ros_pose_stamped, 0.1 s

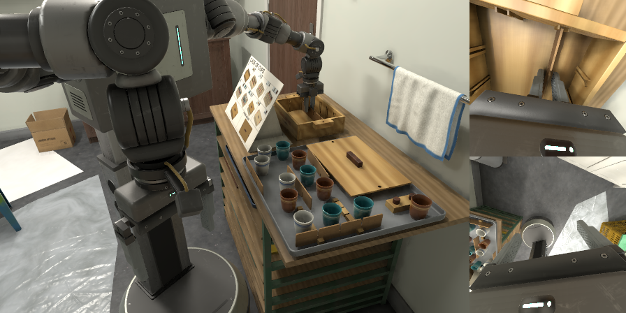R 543 -275 358, 0 0 -100, 0 -100 0, 110. L 61 805 47, 0 0 -100, 52 85 0, 17. Base. Camera 863 -449 718, -62 58 -53, 71 70 -7
right_pose: {position: {x: 0.5433, y: -0.2753, z: 0.3583}, orientation: {x: 1.000, y: 0.000, z: 0.000, w: 0.000}}
right_gripper: {position: 0.1100}
left_pose: {position: {x: 0.0611, y: 0.8047, z: 0.0468}, orientation: {x: -0.271, y: -0.963, z: -0.002, w: 0.000}}
left_gripper: {position: 0.0169}
base: {forward: 0.0000, left: 0.0000, turn_left: 0.000}

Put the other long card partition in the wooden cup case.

right_pose: {position: {x: 0.5435, y: -0.2750, z: 0.3585}, orientation: {x: 1.000, y: 0.000, z: 0.000, w: 0.000}}
left_pose: {position: {x: 0.0612, y: 0.8048, z: 0.0575}, orientation: {x: -0.271, y: -0.963, z: -0.002, w: 0.001}}
